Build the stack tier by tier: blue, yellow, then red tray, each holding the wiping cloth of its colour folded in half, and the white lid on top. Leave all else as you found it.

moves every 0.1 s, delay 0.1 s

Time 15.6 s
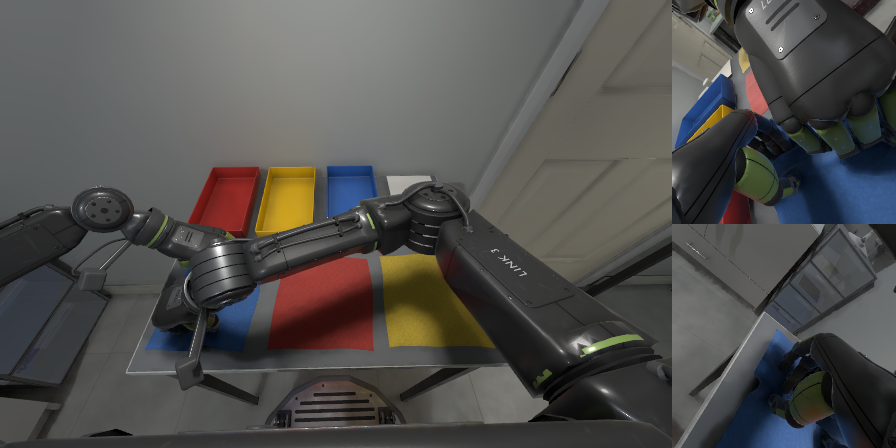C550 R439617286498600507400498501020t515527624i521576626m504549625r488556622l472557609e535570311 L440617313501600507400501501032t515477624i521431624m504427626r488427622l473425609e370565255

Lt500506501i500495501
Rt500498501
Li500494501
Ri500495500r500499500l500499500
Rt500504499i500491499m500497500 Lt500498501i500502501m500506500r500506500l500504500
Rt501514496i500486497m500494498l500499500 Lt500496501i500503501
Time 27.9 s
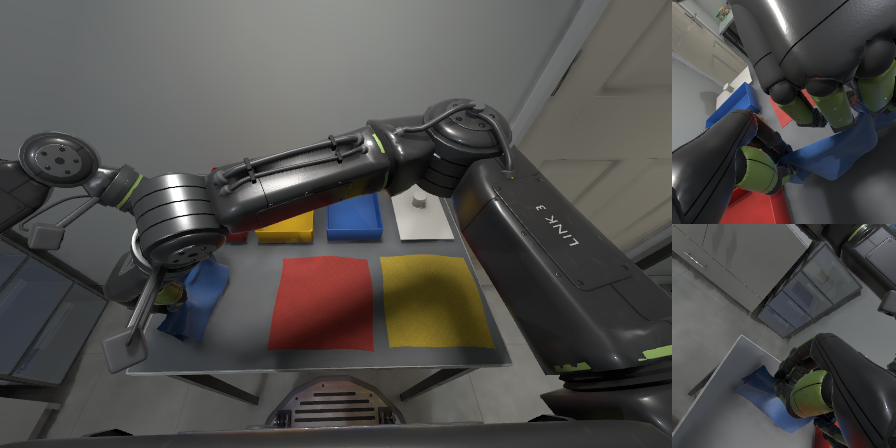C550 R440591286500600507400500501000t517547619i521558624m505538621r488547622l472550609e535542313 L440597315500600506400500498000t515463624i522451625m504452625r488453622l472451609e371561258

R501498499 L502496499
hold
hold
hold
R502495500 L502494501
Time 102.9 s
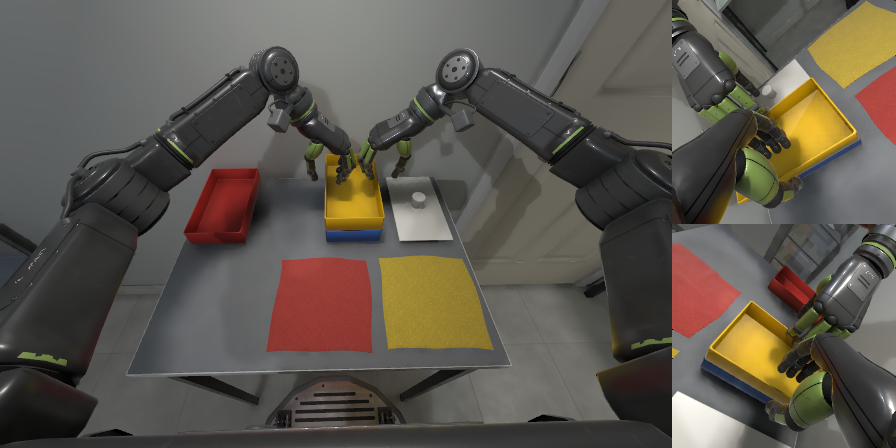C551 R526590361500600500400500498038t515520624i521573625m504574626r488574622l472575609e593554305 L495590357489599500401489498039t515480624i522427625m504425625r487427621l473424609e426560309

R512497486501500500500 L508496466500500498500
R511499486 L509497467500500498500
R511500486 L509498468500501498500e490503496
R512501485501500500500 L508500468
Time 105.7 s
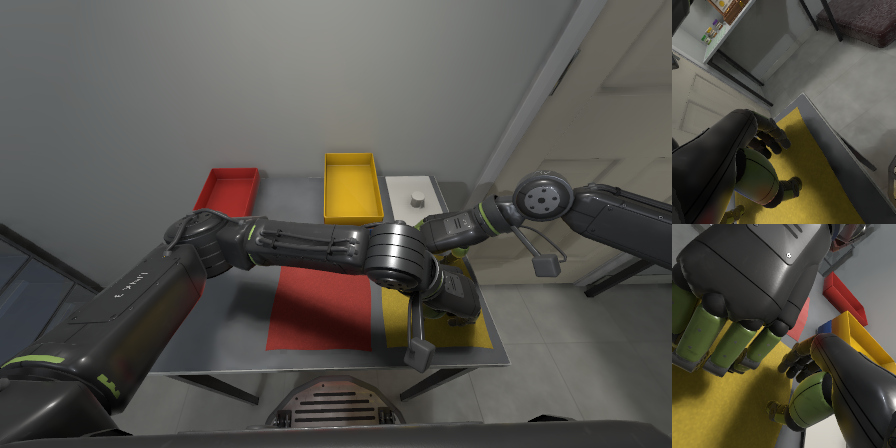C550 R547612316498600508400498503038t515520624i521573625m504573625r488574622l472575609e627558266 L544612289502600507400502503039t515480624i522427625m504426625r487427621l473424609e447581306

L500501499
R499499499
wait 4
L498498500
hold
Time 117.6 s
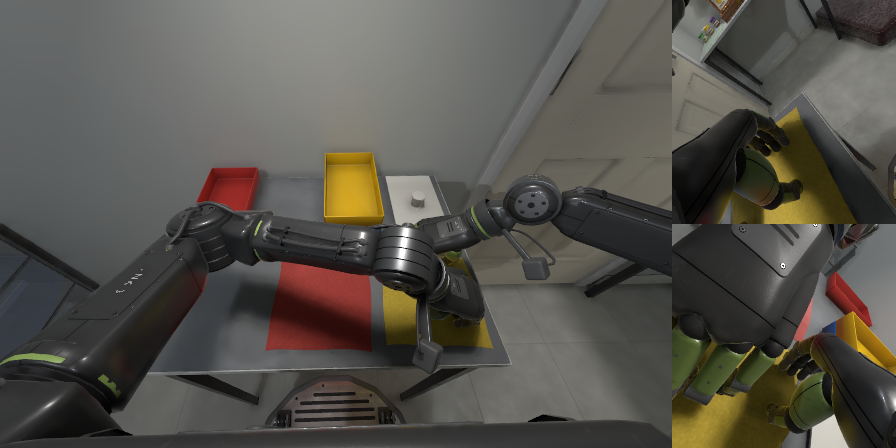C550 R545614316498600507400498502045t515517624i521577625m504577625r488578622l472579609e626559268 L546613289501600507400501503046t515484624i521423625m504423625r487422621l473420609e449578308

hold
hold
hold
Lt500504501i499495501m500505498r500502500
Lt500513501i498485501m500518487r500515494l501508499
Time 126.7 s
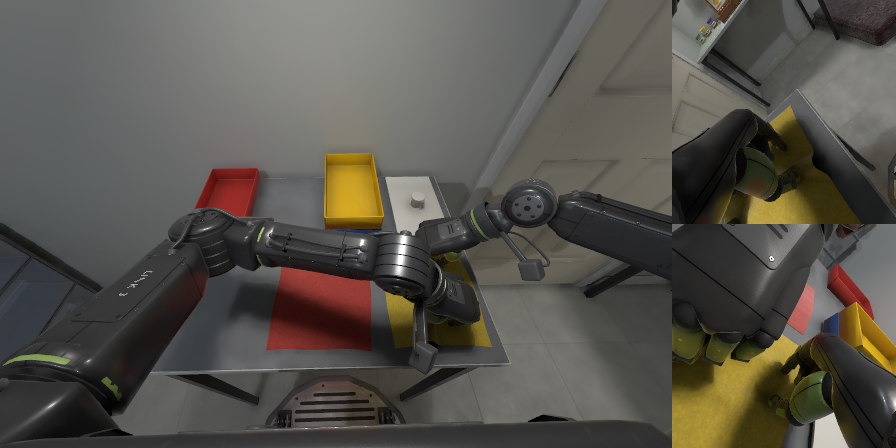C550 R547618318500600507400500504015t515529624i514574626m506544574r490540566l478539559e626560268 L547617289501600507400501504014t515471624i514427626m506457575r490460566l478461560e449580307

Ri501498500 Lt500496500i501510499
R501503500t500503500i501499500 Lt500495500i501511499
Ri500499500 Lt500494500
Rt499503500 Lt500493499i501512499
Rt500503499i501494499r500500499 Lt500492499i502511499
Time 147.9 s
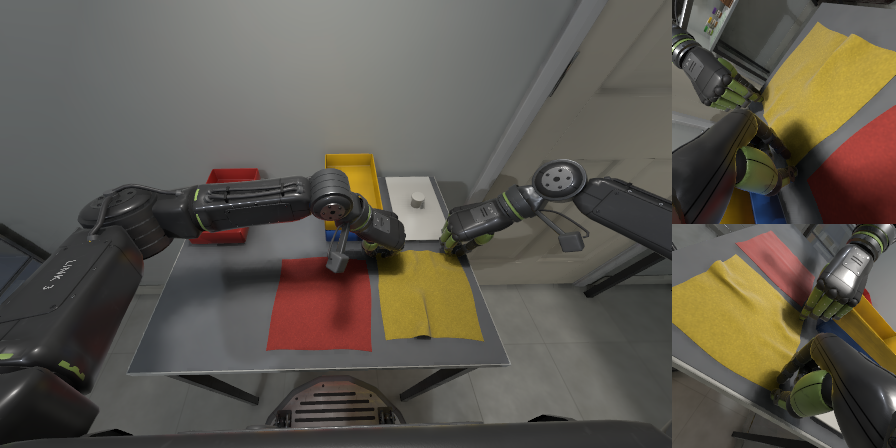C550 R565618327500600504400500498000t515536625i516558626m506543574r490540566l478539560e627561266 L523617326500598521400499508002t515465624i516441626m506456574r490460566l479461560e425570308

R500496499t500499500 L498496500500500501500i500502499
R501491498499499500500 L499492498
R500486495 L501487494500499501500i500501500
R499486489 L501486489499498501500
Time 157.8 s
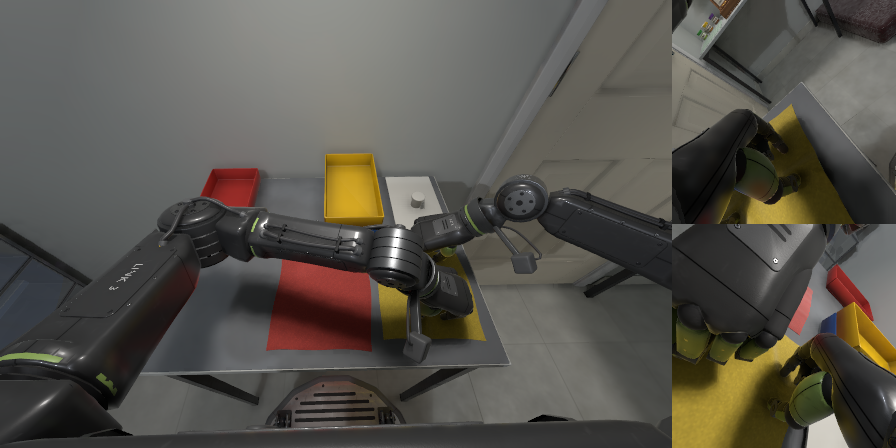C550 R545618321500600507400499502017t515524624i515569625m506544575r490540566l479539560e624566270 L545618292501600507400500502017t515476624i515431625m506456574r490460566l479461560e447576309

hold
Li500498500
Rt500500501
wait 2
Rt500507500i501490500 Lt500490500i500510501
R499502499500500499500t500506500 Lt501494499i501504499m500500499r500500499l500500499
Ri500494500 Lt501487497i501511497m500500497r500500497l500500497
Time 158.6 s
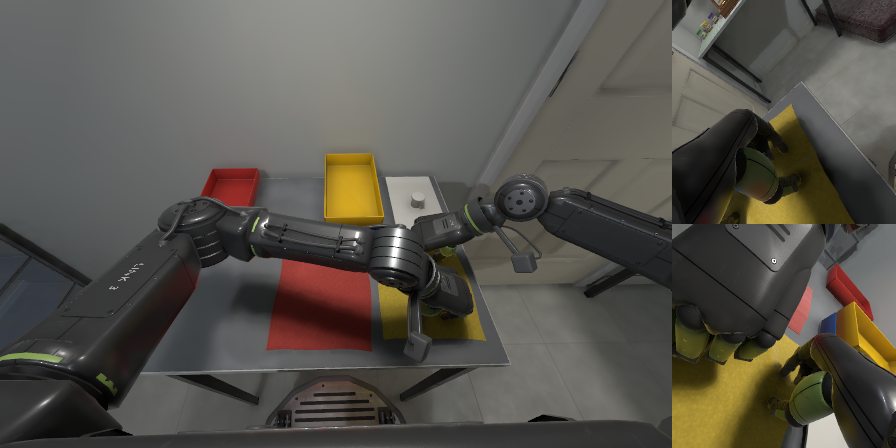C550 R545617321500600507400500502015t515525625i515568626m506544575r490540566l479539560e624566270 L545617292500600507400500502016t515475625i515432626m506456574r490460566l479461560e447576309

R498501499t500507500i500496500 L498502500t502482495i503519494
Rt500507499 Lm500500497r500500497
Rt500506498i501496499 Lt501488497i501510498m500500497r500500497l501500498
Rt501514496i502490497m500500498r500500499l500500498 L499501500m500500497l501499498
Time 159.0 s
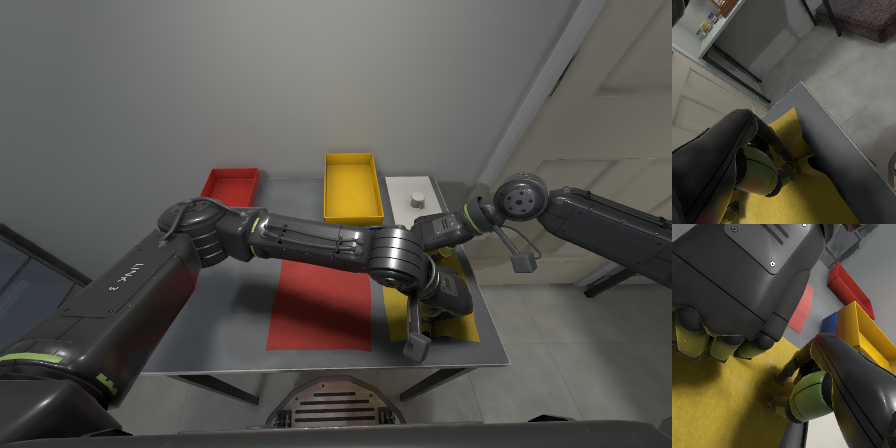C550 R545617321501600508400501502009t515527626i516560626m506544575r490540566l479539560e624566270 L545618292500600507400500502000t516460622i517446622m506456571r490460563l479461557e447576308

Rt501516495i502486495m500500497r500500497l500500497 Lt501492497i501506498m500500497r500500497l501499498
Rt501514496i502486495m500500497l501500497 Lt500491497i501507497m500500497r500500497l500500498
R500500500m500500497r500500497l501501497 Lm500500497l500500498
R500501500t501508498i502491497m500500497r500500497 Lm500500497r500499497l500500498
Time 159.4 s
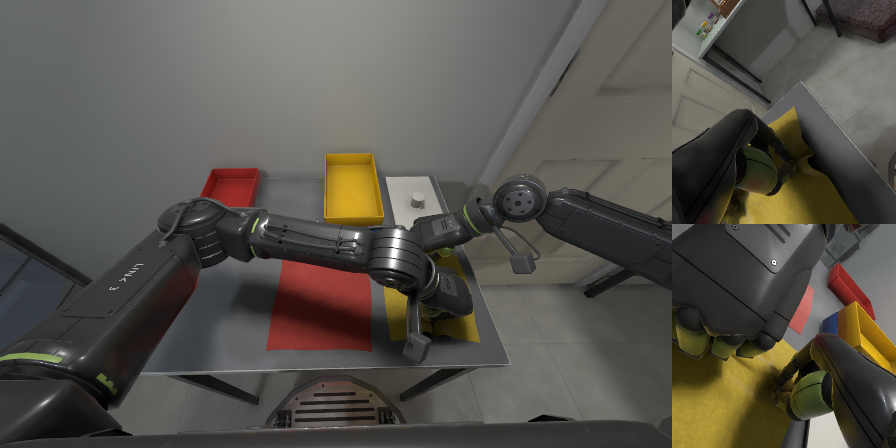C550 R545618321501600507400500502000t516538623i517553624m506544572r490540563l479539557e624566270 L545618292500600507400500502000t516459622i517447623m507456568r490460560l479460554e447576308

Rt500506498i501493497m500500497l500500498 L499502500i501507498m500500497l500499498
Rt500504499i500495499m500500497r500500497l500500498 Lt501493498i501506498
Rt500502499i500497499m500500497l500500498 Lm500499498r499499499l500499499
Rt500501500i500499500m500500497r500501498 L499501500t501494498i501504498l500499499
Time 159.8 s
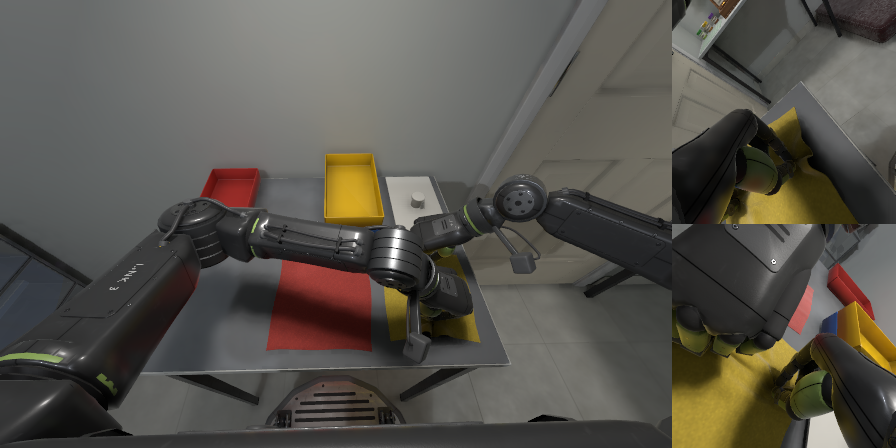C550 R545618321500600507400500502000t515538623i517553624m506544568r490540560l479539554e624566270 L545618292500600507400500502000t516459622i517447623m507456564r490459557l479459552e447576309

Rt500500501l500501500 Lt500496499i500503499r500499499
Rt500499501i500501501m500500501r499501501l500501501 Lt500497500i500501500r500498499
Rm500500503r499501502l500500502 Lt500498500
R499502500m500500504r500500503l500499503 Li500501500
Rm500500503r500500503 Lt500499500i500500501m500500501r500500501l500501501
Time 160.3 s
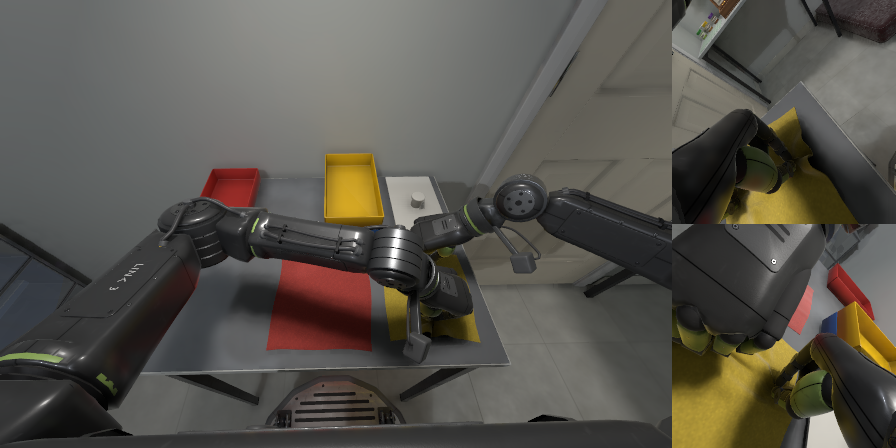C550 R545618321500600507400500502000t516538624i517552625m506544567r490541560l479540554e624566270 L545618292500600507400500502000t516459623i517446624m507455563r490457556l478458551e447576309

Rm500500503l500500502 Lt500501500i500499501m500501503r500501502l501501502
Rt500503499i500498499r500500502 Lt500497499i500502499m500501504r500501503l501501503
R500501500t500508497i501493497m500500499r500500499 Lt500491497i501508497m500500502l501500501
Rt501513496i502487495m500500497r500500497l500501498 L499501500t501488496i502510496m500499499r500500499
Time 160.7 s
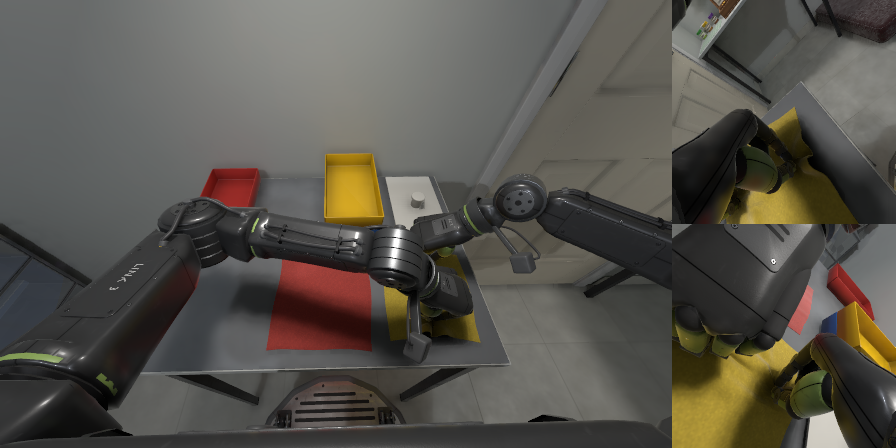C550 R545618321500600508400500502000t516538624i517552625m506544571r490541563l478540557e624566270 L545618292500600507400500502000t516459623i517447624m507456566r490458558l479459553e447576309

R500500500 Lr500499498l500499498
Rm500500497r500500497l501501498 Lm500500498
R500501500t501514495i502487494m500500497r500501497l501501498 Lm500500498r500499498
Ri502486494m500500497l500501498 Li501510496l500500499
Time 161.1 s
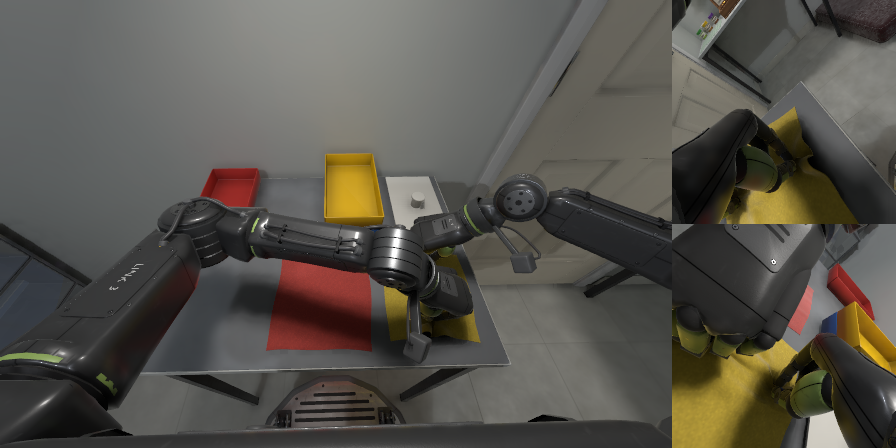C550 R545618321500600507400500502000t515538624i517552625m506544568r490541560l478541555e624566270 L545618292500600507400500502000t516459623i517447624m507455565r490457557l479458552e447576309

Rm500500497r500501498l500500498
Rm500500497r500501498l500500498 L499500500
R499500500m500501498 Lt501488495
L500501500i502510496
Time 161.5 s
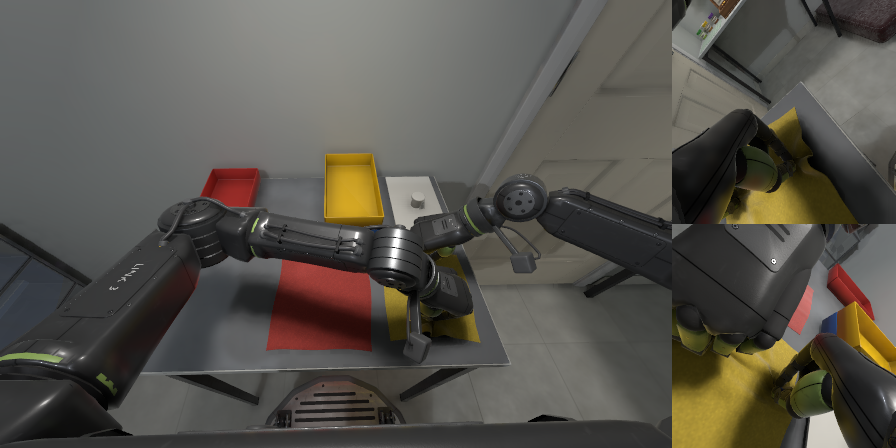C550 R545618321500600507400500502000t515538624i517552625m507544564r490542557l478541552e624566270 L545618292500600507400500502000t516459623i517448624m507455563r490457556l478458551e447576309

Rm500501499l500500499
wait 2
R500498499 L499499499
R500496499 L499497499
R499495499 L499495499
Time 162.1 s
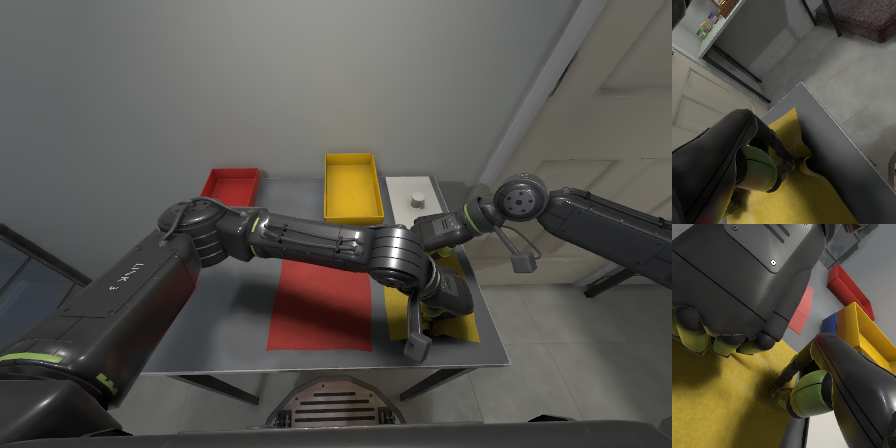C550 R545617321501600507400500502000t515540623i517550624m507545563r490543556l478542551e624566270 L545618292500600507400500502000t515456622i517450623m507455563r490457556l478458551e447576308

R499494499 L499493499
R499491499 L499490499
R499489499 L499488499
R499499499 L499499499t500502502i499497502m499501511r500503510l501503509
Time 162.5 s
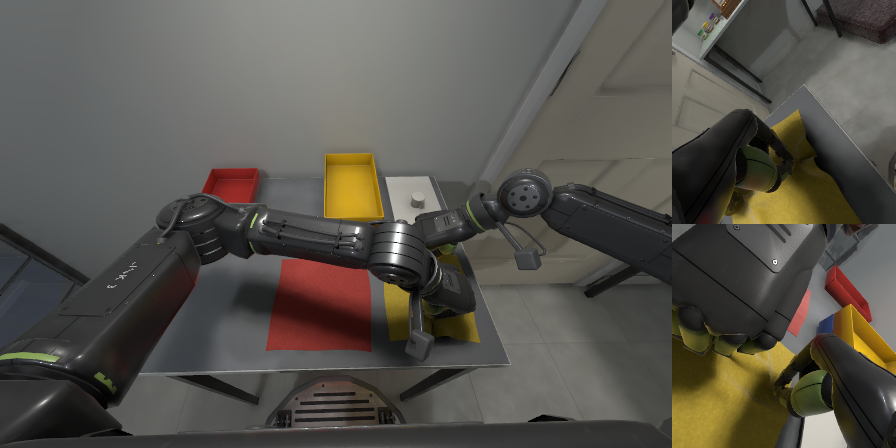C550 R545614320501600507400500502000t514542623i517548624m507545563r490543556l478542551e624565270 L545614292500600507400500502000t515456622i518450623m507455563r490457556l478458551e447574309

Li499498502
Lt500501502i499499502
Lt500501500i500502500m500500503
Lt501493498i501507498m500500499r500500499l500499499
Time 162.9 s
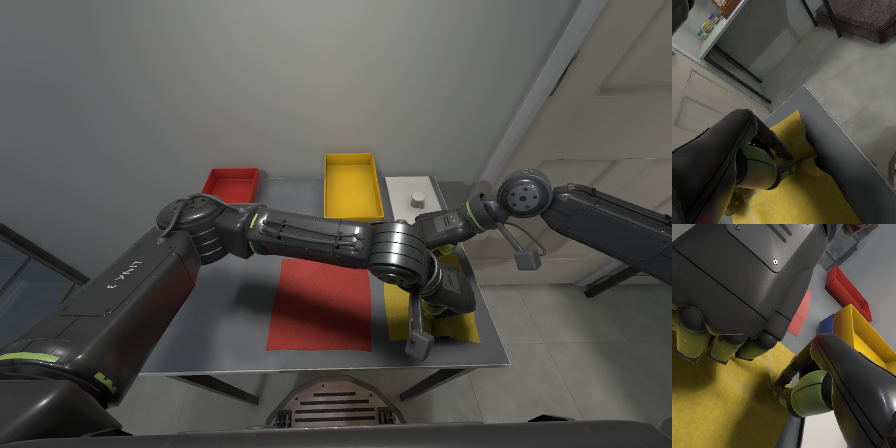C550 R545615320501600507400500502000t514542623i517548624m507545563r490543556l478542551e624565270 L545615292500600507400500502000t515458624i516447626m506456573r490460565l479461559e447575309

Rt500496502i499505502m500499503r500500502l501499502 Lt501488496i502512495m500500497r500500498l500500498
R499497499t501500502i500503502m500498512r500498510l501498509 L499497499t501492497i501507497
R499493499 L499494500t501505500i500495500m501500500r499500500l501500500
R499490499t501503500i500499500l500499506 L499491500t500516501i498483501m500500502r500500502l500500501
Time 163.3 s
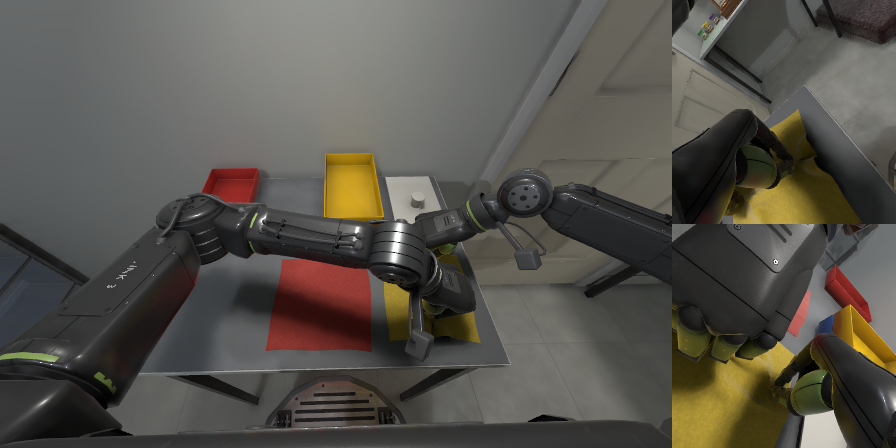C550 R545615320501600507400500502000t515540624i517552626m507543570r490541562l479540556e624565270 L544614292500600507400500502000t515457624i517449625m506456571r490460564l479461558e447574309

R499490498t501507497i501492497m500501501r500500501l500500501 L499491499t500518501i498482501
R499490498t501513495i502486495m500500497r500500497l500500497 L499491498i499487500m500500502
R499490498t502516494i503484493 L499491498
R499490499m500500497r500500497l501500497 L499491499
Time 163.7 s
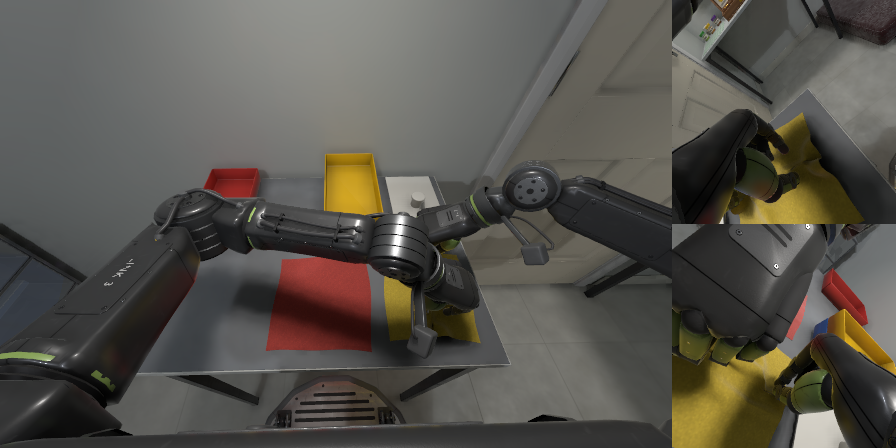C550 R545611320501600507400500502000t514542624i517550625m507543572r490541564l479539558e624564270 L544611292500600507400500502015t515474625i515432625m506456574r490460566l479461559e447573309

R499491500t501504499i500498499m500500497r500500497l501501498 L499491499
R499491499t502504500i500503501l500501499 L499491499
R499490498t502503500i500503501m500500501r500500501l500500501 L498491499
R500490498t503519493i503484493m500500499r499501500l499500500 L498491499
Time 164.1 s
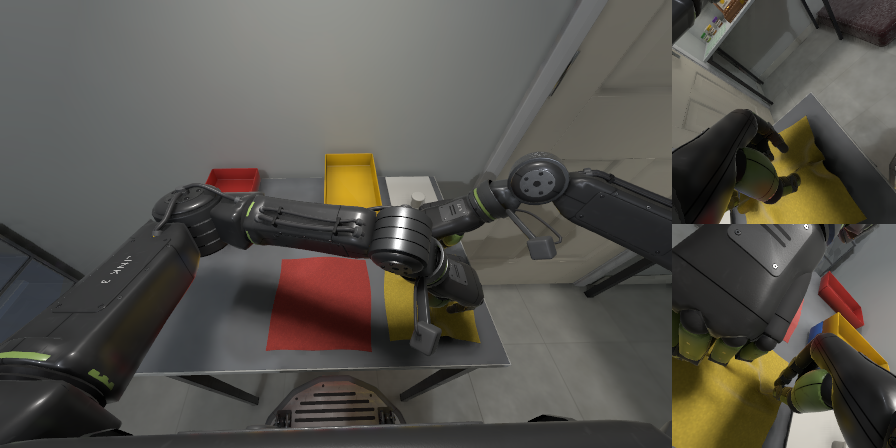C550 R545607320501600507400500502000t514541625i517551625m507543569r490541561l479540555e625563270 L544607292500600507400500502017t515476625i515431625m507456574r490460566l479461559e447571310

R500490498i503483493m500500497r499501498l500500498 L499491500
R499493499t502517494m500500497 L499493500
R499496499m500500497r500501497l501501498
Rt504514495i503486494m500500497r500501497l500501498
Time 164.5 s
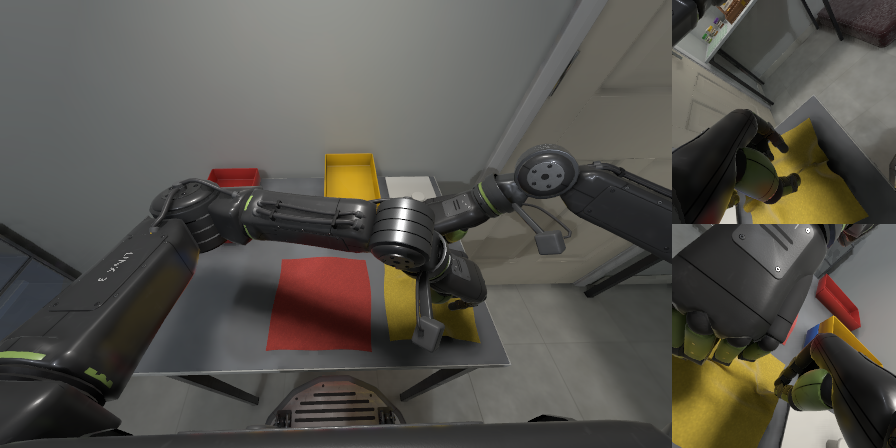C550 R545604320501600507400500502000t512543624i517550625m507543567r490541559l479540554e625562270 L544605292500600507400500502017t515476625i515431625m507456574r490460566l479461559e448569310

Rt504512495i502488495m500501498 L499499499
hold
Rt503514494i499486494
Rt504516494i503484493m500501499l500500499
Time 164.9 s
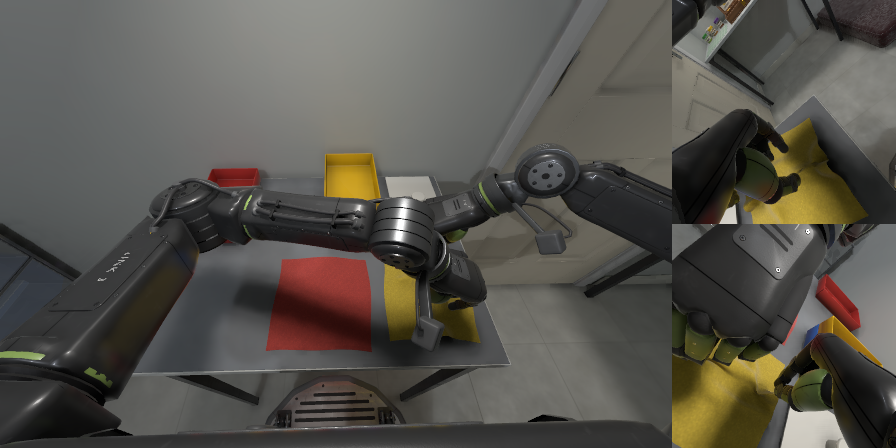C550 R545604320501600507400500502000t512543624i517550625m507544565r490542557l478541552e625562270 L544605292500600507400500502017t515476625i515431625m507456574r490460566l479461559e448569310

Rr500501499 Lt500502500i500497501m500500502
Rl500501499 Lt500511501i500486502m499500513r500501508l500501503
Rm500500499 Lt500524502i501478502m498484537r499498529l501503518
Ri503485494 Lt501528500i502470499m496452547r497470552l498484542
Lt501526497i503480498m498441535r496442547l492450545
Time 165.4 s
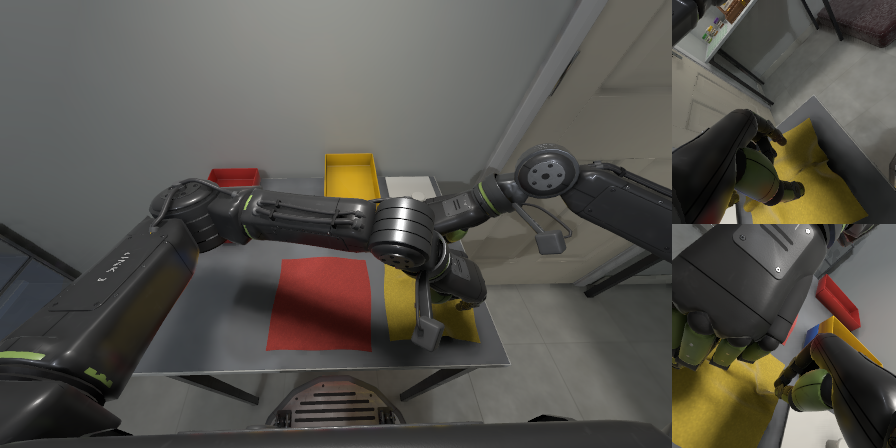C550 R545604320501600507400500502000t512543624i517549625m507545563r490543556l478542551e625562270 L544605292500600507400500502045t515492627i516413628m505451601r490462585l480465570e448569310

Rt505514495i503486495 Li505486497m500453514r498441526l490436525
Rt503500500i500501500m500499502r500499502l501499502 Lt500508498m501478501r500464504l495455503
Rm500499506r500498505l501498504 Lm501492499r501484498l500480494
Ri496504501m500499507r500498506l501498505 Lr500491498l501491495
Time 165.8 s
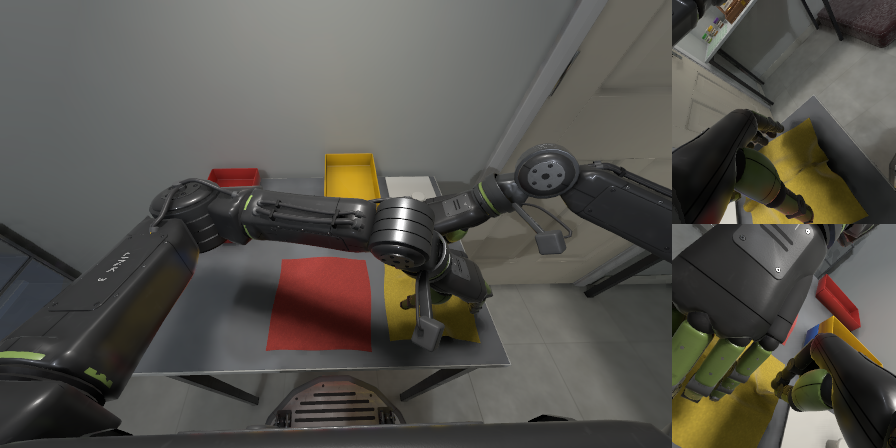C550 R545604320501600507400500502000t512542624i520548625m507544564r490542557l478541552e625562270 L544605292500600507400500502096t515512623i521397625m504395626r487400623l471403606e448569310

Rt503499501i499506502m500499507 Lr500494499
Rt502486503i499516504m499498516r500497508l501498503 Ll500496498
Rt503474503i499535503m498517542r499502532l502496518
Rt502457499i503544500m497542551r497532556l499511543
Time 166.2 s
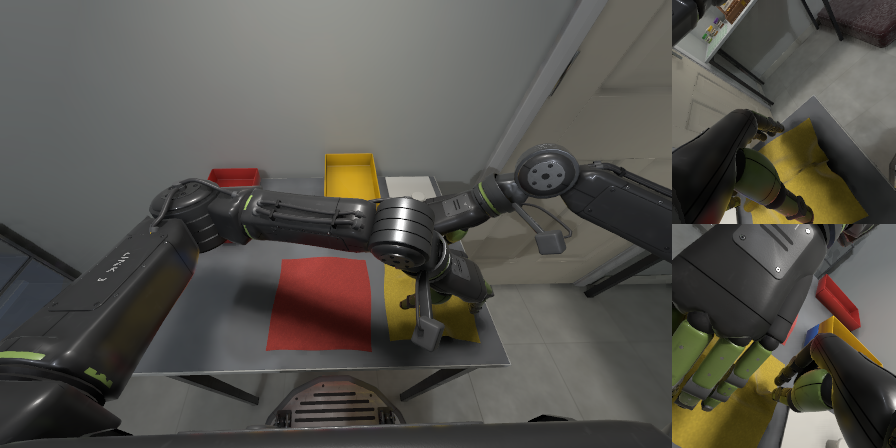C550 R545604320501600507400500502001t514534627i517558627m506541579r490539566l479539557e625562270 L544605292500600507400500502096t515512623i521397625m504394625r487393622l472395602e448569310

Rt502465497i504541496m498555538r497557552l493544549
Rt501472495m499547514r498564526l491564529
Ri502513497m500525502l493551505
Rm500513499l499524494
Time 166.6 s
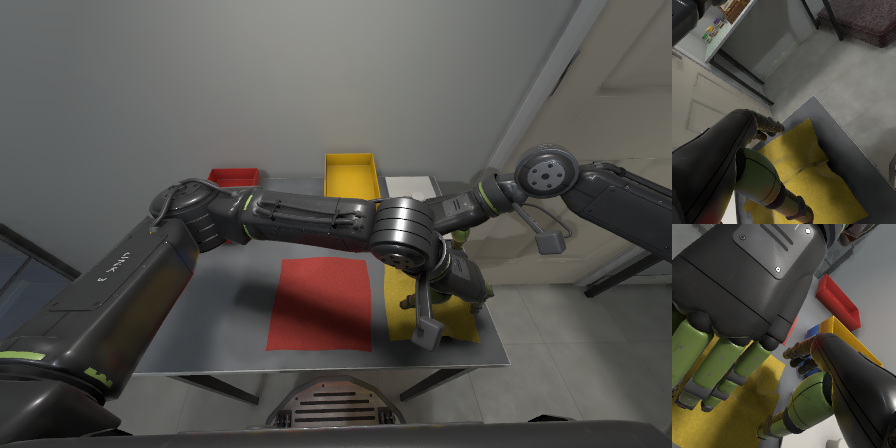C550 R545604320501600507400500502091t515493624i521600626m504598626r487597623l472587609e625562270 L544605292500600507400500502096t515512623i521397625m504394625r487393622l472395602e448569310

Rr500505499l501509496
hold
hold
Rl500502499
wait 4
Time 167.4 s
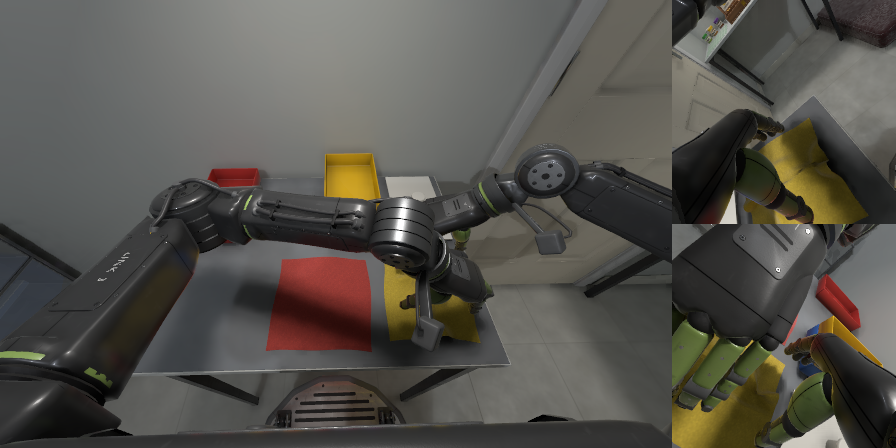C550 R545604320501600507400500502096t515488623i521606624m504606625r487607622l472604602e625562270 L544605292500600507400500502096t515512623i521397625m504394625r487393622l472395602e448569310

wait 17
R499502499t500504501i500497501m500497500r500498500l500498501 L499501499t500495501i500501500m500503500r500502500l500502501
R499505500t500518501i500484501m500487500r500488500l500491505 L500504499t500484501i500511500m500513500r500512500l500509505
R500509499500501500500l500492504 L500508499500501500500r500512500
R501511499t500514500i500488500m500487500r500488500l500493503 L499511498t499488500i500508499m500513500r500512500
R501514499500502500500t499513500i500489500m500487500r500488500l500489503 L499513499500501500500t499488500i500509499m500512500r500512500l501510503
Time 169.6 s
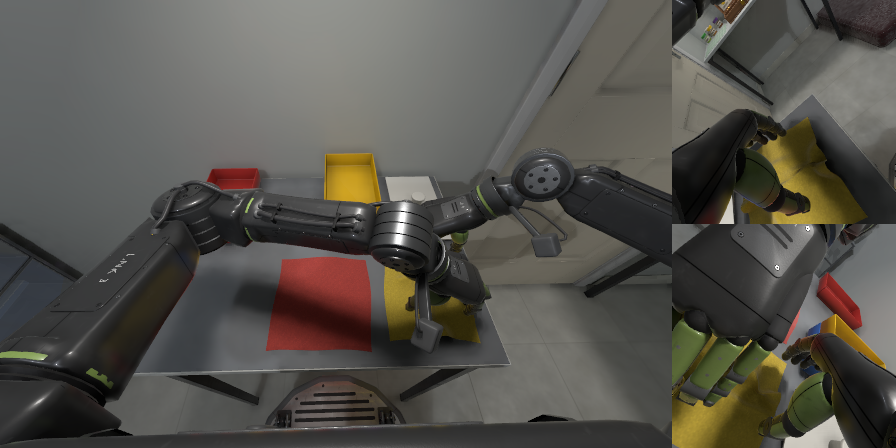C550 R545606320501600507400500503076t516502624i521592626m504596625r487597622l472597606e625563270 L544607292500600506400500503079t516499624i521407626m504404625r487403622l472402606e448570310

R501514500t499508500i500488500m500488500r500488500l500487502 L500514499t500493500i500512500m500512500r500512500l501511502
R501514500500501500500t500508500i500495500m500489500r500488500l500490500 L500513499501501499500t500493500i500512500m500512500r500512500l500512501
R501512499500501501500i500495500m500495500r500495500l500495499 L500512499501502499500t500496500i500505500m500505500r500505500l500508500
R500509499t500499500i500499500m500501500r500495500 L500509499i500503500m500504500r500504500
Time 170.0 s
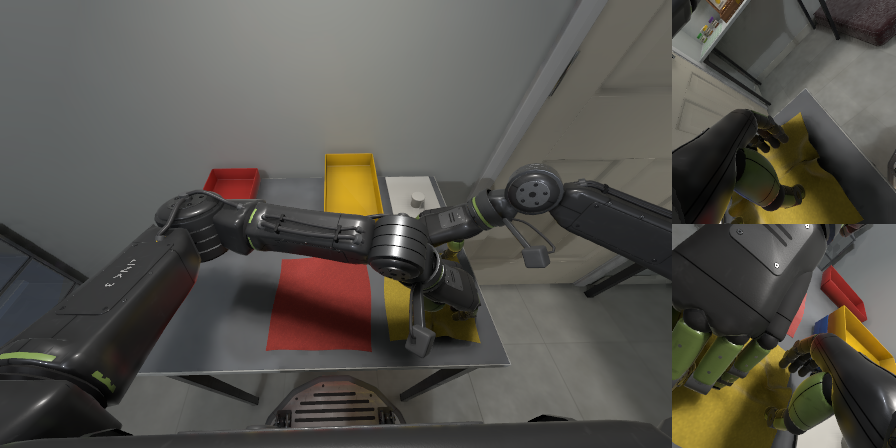C550 R546613320500600507400500505052t515514624i521580625m504582625r487583622l473581610e625564269 L544613292501600507400500504055t515489624i521419625m504418625r487417622l473416610e447574309

R500506499501501500500t500504500i500495500m501500500 L500506499t500497500r500502500l500501500
Rt500499500i500499500 Li500503500
R499500499t500506500i500497500m500497500 L499500499i500501500
Rt500499500i500501500 Lt500495500i500503500m500502500
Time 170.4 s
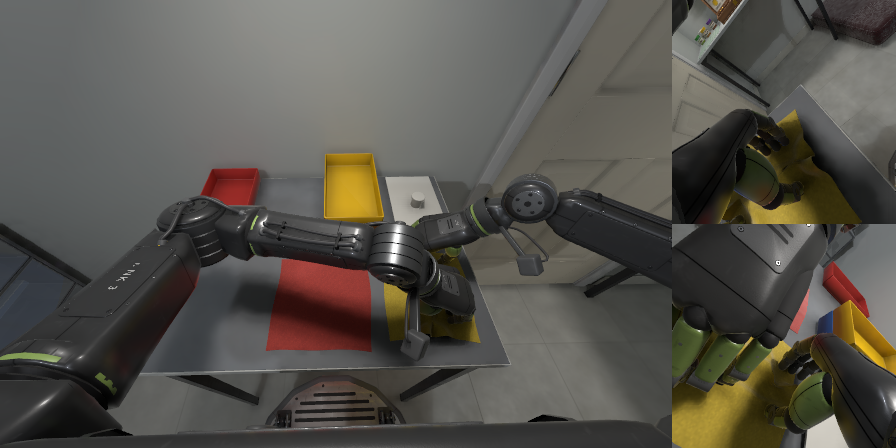C550 R546616320500600508400500506047t515516624i521577625m504580625r487578622l473581609e625565268 L545616291501600507400501506048t515485624i521422625m504422625r487421622l473420609e447576308

Lt500499500i500499500m499500500
Li500499500
R499500499 L499500499m500499500
R499501499 L499501499
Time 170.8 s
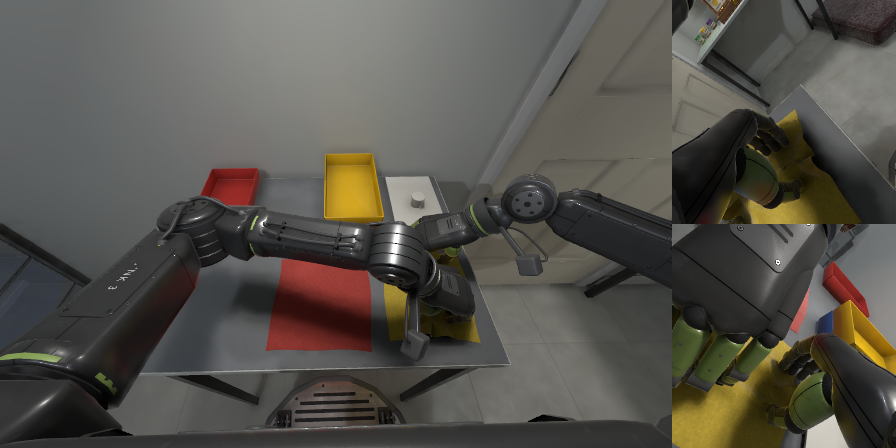C550 R546616320500600508400499506047t515516624i521578625m504578625r487578622l473581609e625565268 L545616291501600507400501506046t515483624i521422625m504422625r487421622l472420609e447576308

R499501499 L499501499
R499501499 L500501500
R499501499 L500502500
R500501500 L499502499
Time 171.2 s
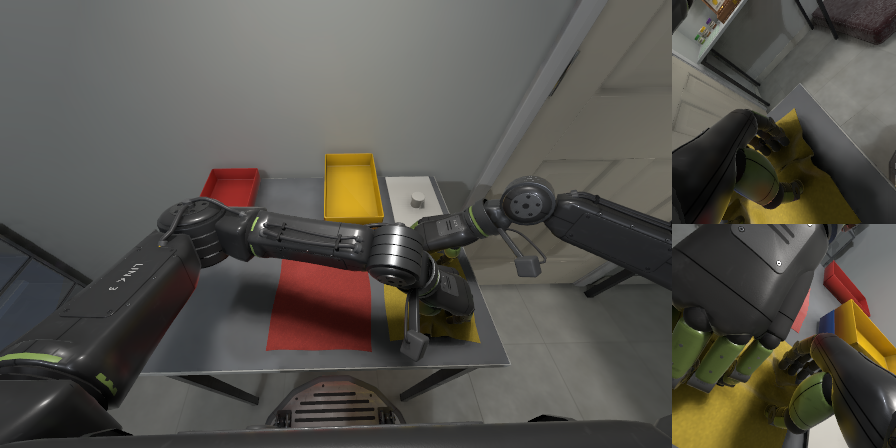C550 R546617320500600508400499506047t515516624i521578625m504578625r487578622l473581609e625566268 L545617292501600507400501505047t515484624i521422625m504422625r487421622l472420609e447576308

R500501500 L499501499
R499501499 L499502499
R499502499
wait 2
R500501499499500500500 Lt501501500
